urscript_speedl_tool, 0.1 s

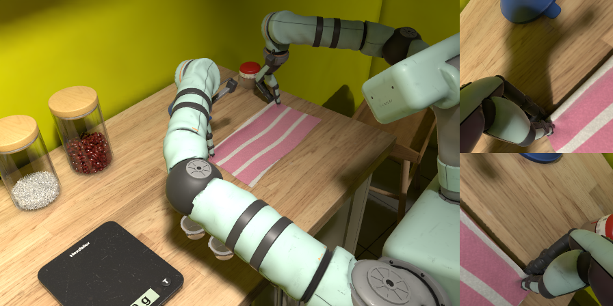R 93 651 999, 37 88 -30, -69 48 55, 0, tips 11 32 105, 18 40 105, 3 41 105. L -76 649 792, 37 88 -30, 69 -47 -55, 0, tips 14 -32 104, 18 -42 106, 5 -39 104. Camera 666, -3 64 77, 100 4 0

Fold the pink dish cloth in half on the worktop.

speedl(in_tool([0.001, -0.001, -0.005, 0.00, 0.00, 0.00]), a=5) # right
rq_move(255) # right
set_thumb([-0.015, -0.160, 0.060]) # right
set_index([0.010, 0.111, 0.035]) # right
set_middle([0.000, 0.101, 0.025]) # right
speedl(in_tool([0.002, 0.004, -0.007, 0.00, 0.00, 0.00]), a=5) # left
rq_move(255) # left
set_thumb([-0.015, 0.154, 0.060]) # left
set_index([0.010, -0.137, 0.041]) # left
set_middle([-0.001, -0.091, 0.020]) # left
